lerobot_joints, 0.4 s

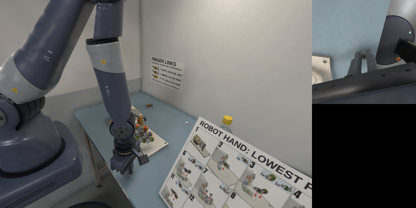R joints 34 50 123 2 7 29, 286 -153 29, 1 0 -100, -91 -42 -1, 14. Torso joints 577. Base. Camera 121 -472 500, 60 66 -46, 75 -66 3
{"j1.pos": 34.3, "j2.pos": 49.8, "j3.pos": 123.2, "j4.pos": 1.9, "j5.pos": 6.5, "j6.pos": 29.2, "grip.pos": 13, "t1.pos": 577.1, "forward.pos": 0.0, "left.pos": 0.0, "turn_left.pos": 0.0}

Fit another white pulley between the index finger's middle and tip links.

{"j1.pos": 34.2, "j2.pos": 45.3, "j3.pos": 124.1, "j4.pos": 1.2, "j5.pos": 10.1, "j6.pos": 30.0, "grip.pos": 0, "t1.pos": 577.0, "forward.pos": -0.1, "left.pos": 0.0, "turn_left.pos": 0.0}
